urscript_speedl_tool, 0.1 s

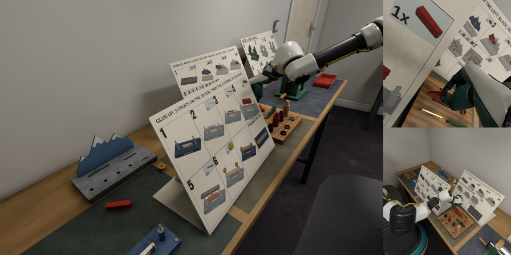R 221 362 751, 0 100 -1, -71 1 70, 0, tips 15 38 124, 16 54 125, 7 45 63, -10 42 56, -22 42 51. Base. Camera 1345, -2 52 85, 100 4 0

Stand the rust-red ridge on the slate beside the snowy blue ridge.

speedl(in_tool([-0.053, 0.002, -0.087, 0.18, 0.03, 0.43]), a=5)
rq_move(255)
set_thumb([0.000, 0.000, 0.000])
set_index([0.000, 0.000, 0.000])
set_middle([0.000, 0.000, 0.000])
set_ring([0.000, 0.000, 0.000])
set_little([0.000, 0.000, 0.000])
set_base([0.000, 0.000, 0.00])
